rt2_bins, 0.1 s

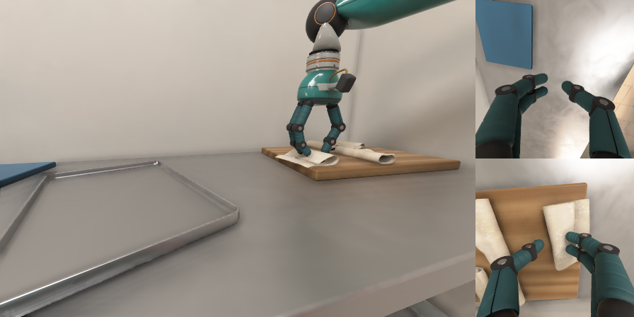R 505 -304 895, 0 0 -100, 10 99 0, 34, tips 0 -26 146, 12 25 146, -12 25 146. L 442 367 982, 17 1 -99, -98 -6 -17, 21, tips 0 20 145, 12 -19 146, -12 -19 146. Base. Head -18 12. Camera 183 -29 954, 93 -30 -21, -31 -95 0

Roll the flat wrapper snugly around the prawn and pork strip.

0 128 128 130 126 129 128 187 128 128 128 128 128 128 128 128 128 128 128 128 128 128 128 212 128 128 128 128 128 128 128 128 128 128 128 128 128 128
